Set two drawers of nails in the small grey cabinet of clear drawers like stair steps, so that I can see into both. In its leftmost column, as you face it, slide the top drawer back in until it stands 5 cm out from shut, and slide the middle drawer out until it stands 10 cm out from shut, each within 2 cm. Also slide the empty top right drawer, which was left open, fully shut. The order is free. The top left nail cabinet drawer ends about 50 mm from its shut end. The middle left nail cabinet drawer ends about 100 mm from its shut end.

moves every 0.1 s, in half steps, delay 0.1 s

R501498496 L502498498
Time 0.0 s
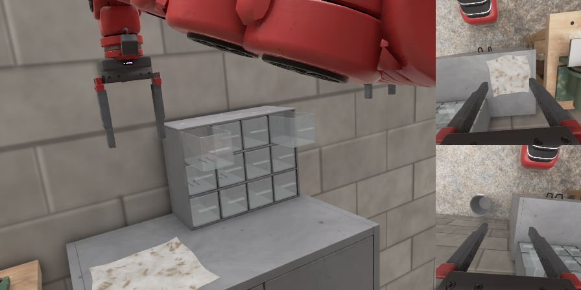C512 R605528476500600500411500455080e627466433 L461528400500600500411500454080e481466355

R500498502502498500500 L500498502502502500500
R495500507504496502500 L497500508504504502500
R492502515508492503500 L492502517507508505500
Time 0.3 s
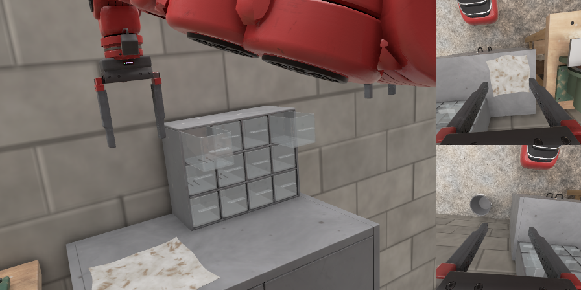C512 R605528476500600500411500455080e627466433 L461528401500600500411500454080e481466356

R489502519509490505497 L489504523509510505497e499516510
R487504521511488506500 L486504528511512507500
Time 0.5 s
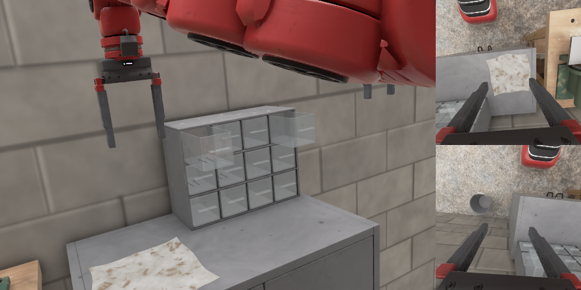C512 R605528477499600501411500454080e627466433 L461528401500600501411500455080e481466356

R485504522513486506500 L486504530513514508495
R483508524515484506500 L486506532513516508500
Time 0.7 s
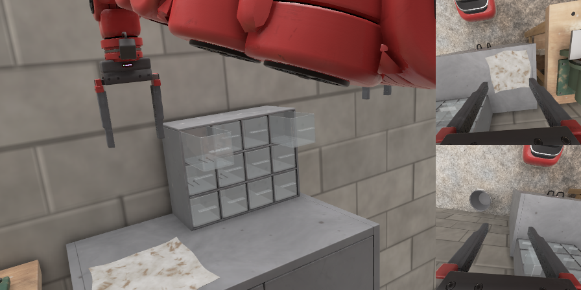C512 R604529479498600504413500451077e627467433 L460529404498600504409500458078e481468356

R482510528517484506496e498514500 L489508535515516508500e501524506
R482510528517482506500e500522498 L489508535515518510500e502530502
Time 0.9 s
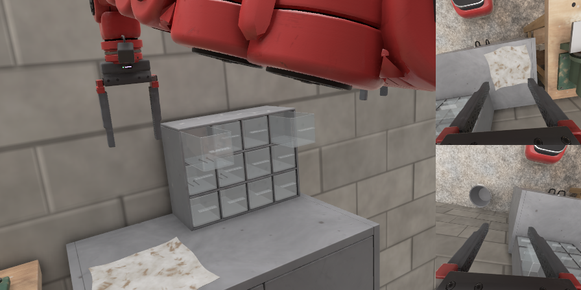C512 R603529481496600506415500448077e627468433 L459529406497600507408500461075e481469357

R480510528519482507500 L491510535517518512496
R479510523521480507500 L492510533518520514500
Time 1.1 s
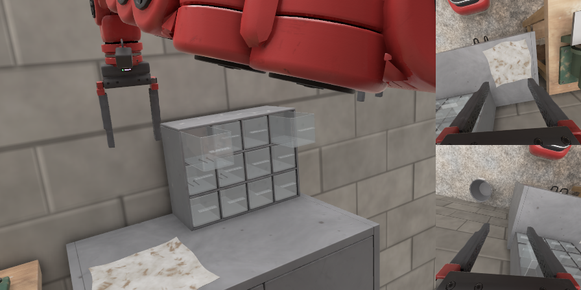C512 R601530484494599511417502444073e628469432 L458530409495599511406499466075e481471357

R479510523521478507496e507544491 L494510533518522514500
R481510522523478507500 L498510534520522515500
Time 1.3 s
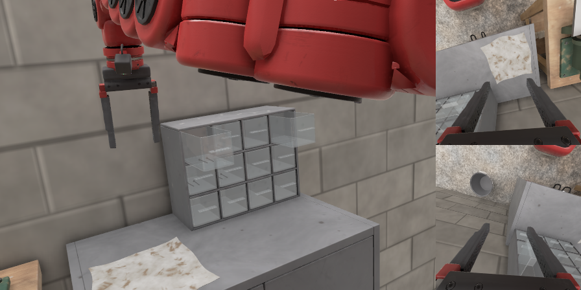C512 R599531486492598516421503439073e628472432 L457531412492598516404497471071e481473356

R479510519525476507500 L502510534520522517496
R482510516523480507500 L502510531518520516500
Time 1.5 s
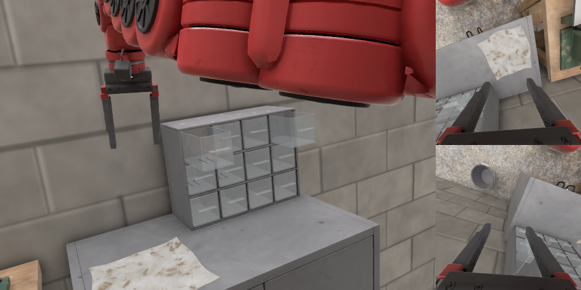C512 R598532488489597521424506435069e628475431 L456532415489597521403495476071e482475355

R482510512522482505500 L505508527516520514500
R485506510518484504500 L505502527514520514500
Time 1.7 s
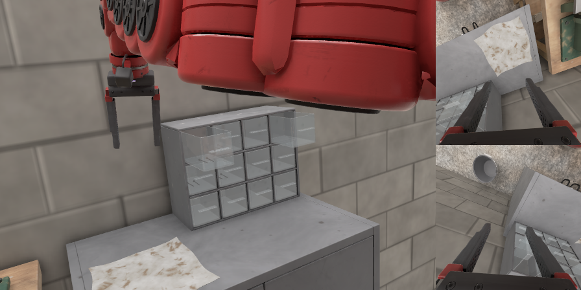C512 R596533489486596526428508431069e629478429 L456533418487596526402491481067e483478354

R485506506518484502495e503512492 L505504521512516514497e542594532
R479500507518484502500e464576485 L506504519512514514500e558608548
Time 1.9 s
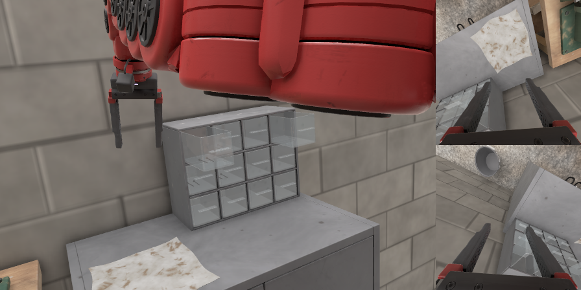C512 R595534490484594530431511429069e630480427 L457534420485594530402489486067e484479353

R485502506518486502500e438600482 L506510513513512512500e573620560
R486506502518486504500e420612480 L505522505511508509500e577610556
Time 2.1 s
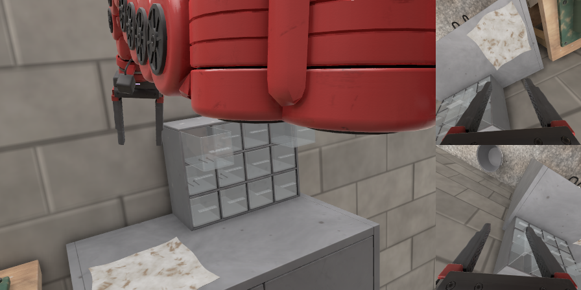C512 R594534491483593534434515426065e630482426 L457532422482592535402484492064e487484355

R492516499516488504500e413604473 L506526501511510509500e578590552
R490520497520486503500e408590464 L513522506510514515500e586572550
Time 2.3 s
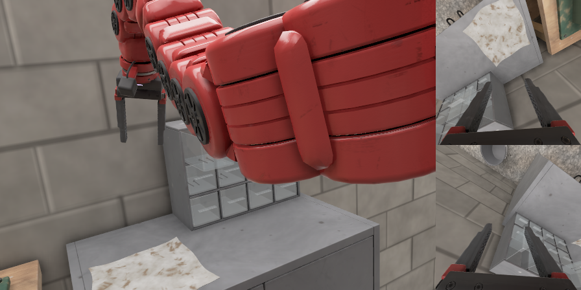C512 R591533492480590538438518424064e624490425 L458533424481590539402482494064e493493359

R484520496524482501495e407578458 L521518511514518520495e593568546
R481520493529480498500e409570452 L528518516515520524500e603562544
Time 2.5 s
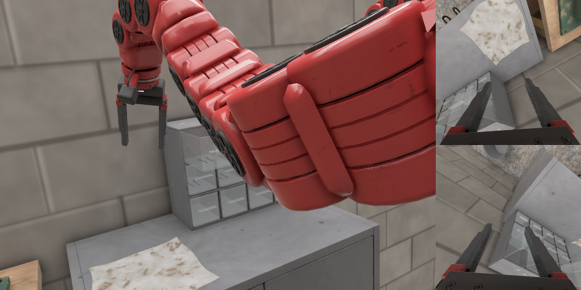C512 R591534493477588541440521423064e618497422 L458535424480588543402479496064e499499362

R479522493531478498500e414566450 L532520516516522528495e604560538
R479522491533478496500e420562447 L534520515516522530500e603558531
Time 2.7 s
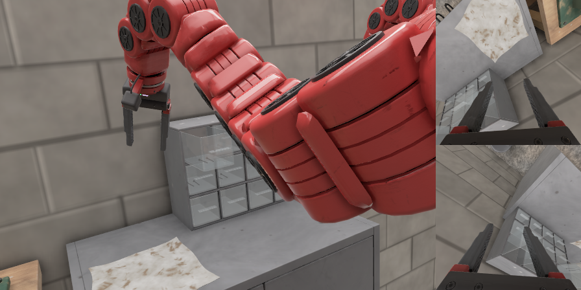C512 R589536493474585546444526421059e611503419 L460536426477585548403474501059e506504366

R477520489535478494495e426564448 L537518513516522530500e597556527
R478520485535478494500e434564449 L539516511516522532500e588562520
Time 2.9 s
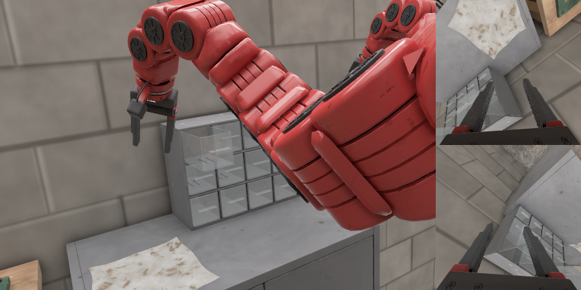C512 R587537492471581551449533420059e605507415 L462537427475581553406467505057e514508368

R478516483537480493497 L541516511514520534495
R474514481537480493500 L545512512513520536500
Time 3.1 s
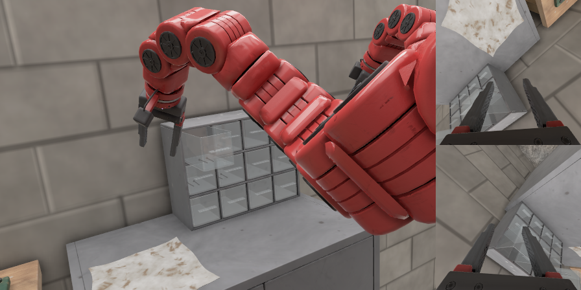C512 R586539492469576557454540421054e600512411 L465539428472576559409460509057e521512370

R474512481537480493500 L547512510513520536497
R476512481538482491500 L547510510515520536500
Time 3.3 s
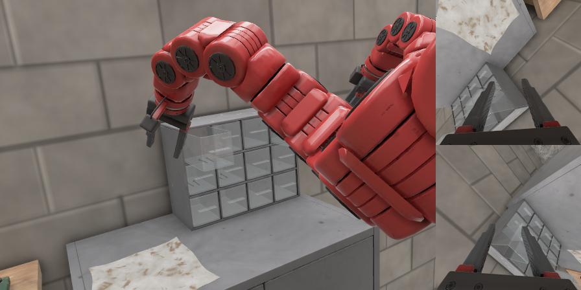C512 R584540490466571562459548423051e596516406 L468540429469571563413451512052e528516370

R475512479538482491495e478578451 L549512508515518536500e573570481
R477512477538484491500e484580450 L548510506515516536500
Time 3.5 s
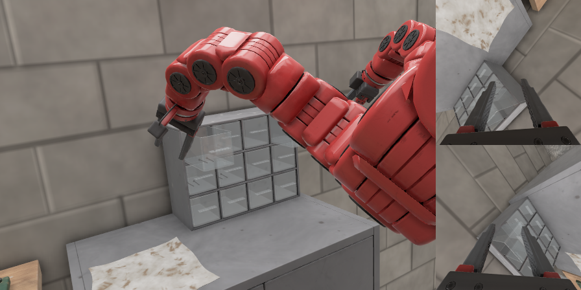C512 R582541489464565567464556426051e593520402 L471541430466565568419443515049e535520369

R477508477539484491500e489576448 L549508508515516536495
R477508477539484491500 L551506509515516536500
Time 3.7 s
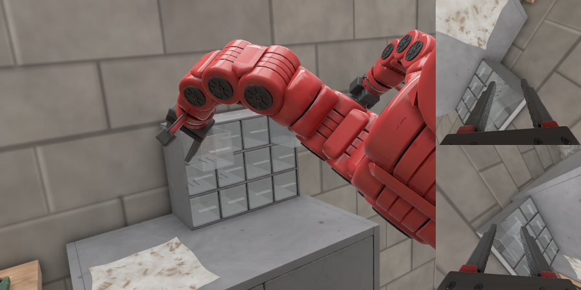C512 R580542488463561570468562429046e591526398 L474541431464560571424437515049e540525368

R477508477538486491495 L551504509513514538500
R480506479538488491500 L553508509513514536500
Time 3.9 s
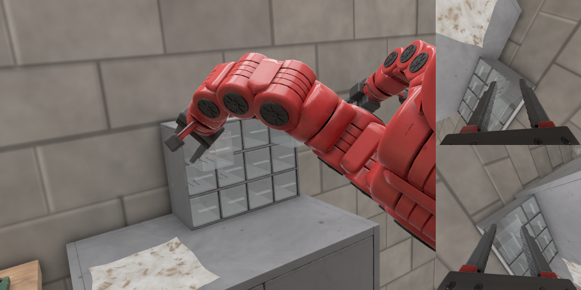C512 R578543486460553575473572435046e590531394 L478542432462552576432428516044e545530365

R479506479538488491500 L549506508513510536495
R480506481538490491500 L547510508513510536500
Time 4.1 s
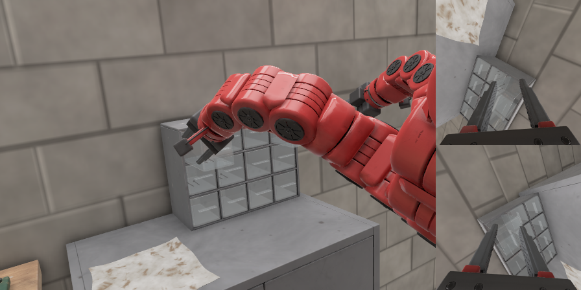C512 R576544485459546578477578442041e590535389 L482543433460546579440421516044e550534363

R479508479536490490496 L545510510514510534500
R480504481536492490500 L543510510512508534500
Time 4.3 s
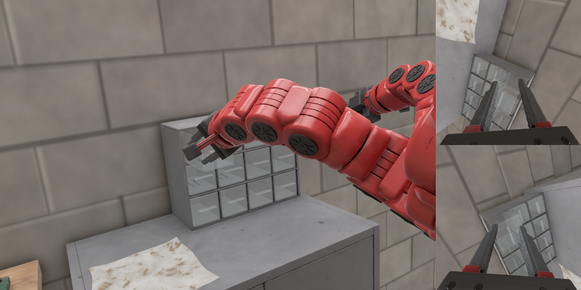C512 R575544483457540581481584449041e590539385 L486544433459540582448416515039e555539359

R480506481534494490500 L543512512512508534496e538554459
R480506483534494490500 L541510511512506532500
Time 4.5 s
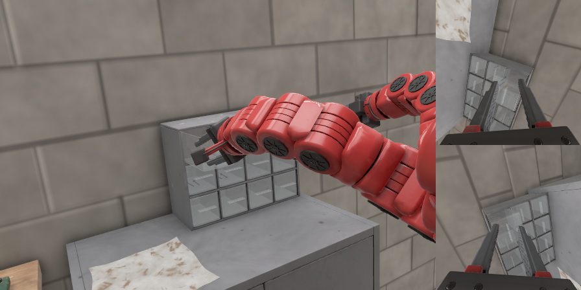C512 R573545482456533584485589457037e590544381 L489545434457533584456411513039e558543356

R480504485531496492496 L539510511512506532500
R480508485529496492500 L535506511512504530500
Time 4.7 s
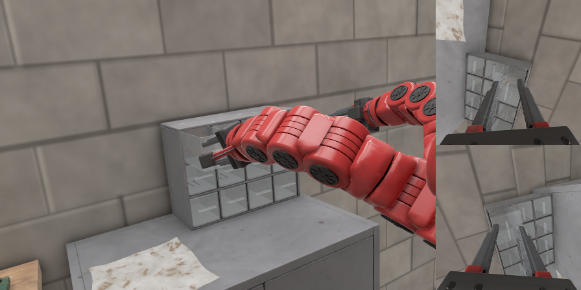C512 R572545481456529585487592462037e591548378 L491546435457529585462408512035e561547353

R481504488529496492500 L533504510510504530497
R481504489527496491500 L531504510509502527500
